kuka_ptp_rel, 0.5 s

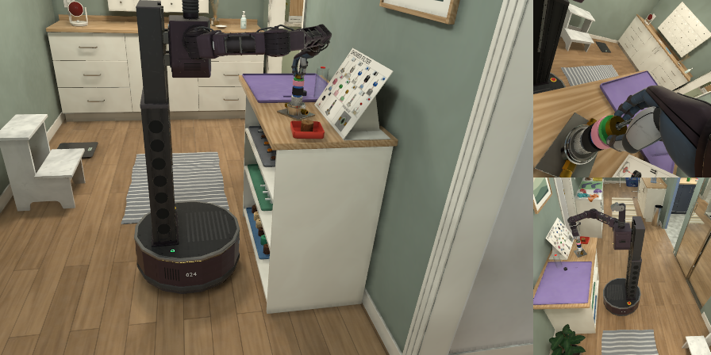R joints 100 40 -98 83 134 -78 -74, 488 -95 1034, 0 1 -100, -38 93 1, 26, tips 13 19 105, 20 58 106, 5 58 106, -8 34 55, -18 33 50. Torso joints 657. Base. Camera -34 -1785 1463, 21 86 -46, 98 -21 5

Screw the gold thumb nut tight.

PTP_REL {A1 5.81, A2 6.45, A3 -7.02, A4 12.67, A5 -5.62, A6 18.62, A7 24.97}
GRIP(7.1)
SET_thumb({thumb_x 3.6, thumb_y 25.8, thumb_z -13.3})
SET_index({index_x -1.6, index_y -15.1, index_z -5.6})
SET_middle({middle_x -0.1, middle_y -11.9, middle_z -5.4})
SET_ring({ring_x -0.1, ring_y 0.1, ring_z -3.2})
SET_little({little_x 0.3, little_y 0.0, little_z -2.0})
